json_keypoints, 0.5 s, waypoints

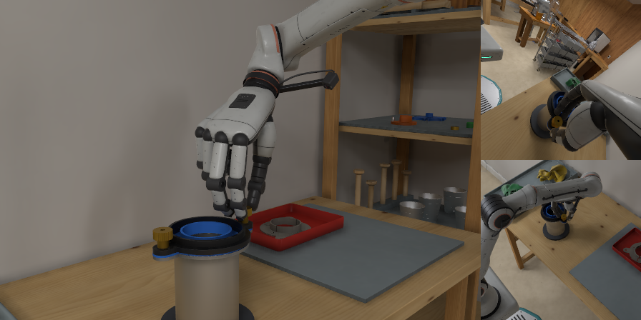R 604 69 189, 1 3 -100, -30 95 3, 32, tips 21 39 177, 33 93 178, 9 93 178, -14 57 94, -31 55 85. Base. Camera 27 574 404, 74 -64 -18, -65 -76 0
{"arm": {"points": [602.0, 65.2, 309.3, 611.2, 44.4, 188.6, 595.8, 94.1, 190.1], "thumb": [21.2, 39.5, 176.6], "index": [33.2, 92.8, 178.5], "middle": [9.0, 92.8, 177.9], "ring": [-13.9, 57.3, 93.9], "little": [-30.6, 55.2, 84.7]}, "base": [0.0, 0.0, 0.000]}

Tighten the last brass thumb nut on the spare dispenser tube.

{"arm": {"points": [604.9, 65.8, 307.2, 608.7, 58.6, 186.7, 595.7, 81.8, 187.9], "thumb": [21.7, 45.6, 176.3], "index": [33.4, 84.3, 177.8], "middle": [9.0, 86.1, 177.7], "ring": [-13.9, 57.5, 93.4], "little": [-30.3, 55.2, 84.8]}, "base": [0.1, -0.1, 0.000]}
